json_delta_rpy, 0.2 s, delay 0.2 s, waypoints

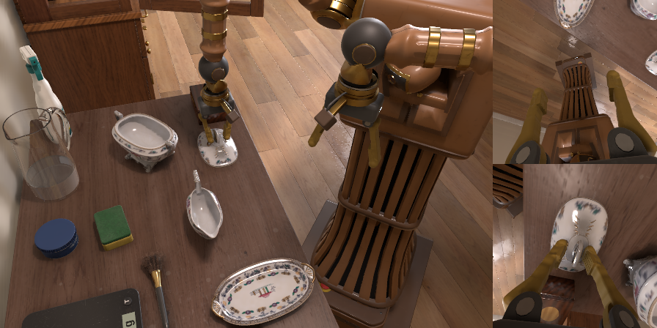R 282 -441 808, 0 0 -100, 72 -69 0, 28. L 424 -71 1031, 0 0 -100, 0 -100 0, 100. Camera 1003 46 1542, -63 -35 -70, -48 88 0

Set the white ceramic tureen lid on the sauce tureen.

{"right": {"position": {"x": 1.4, "y": -2.7, "z": 0.0}, "grip": 0.00}, "left": {"position": {"x": 0.2, "y": 0.4, "z": -0.4}}}
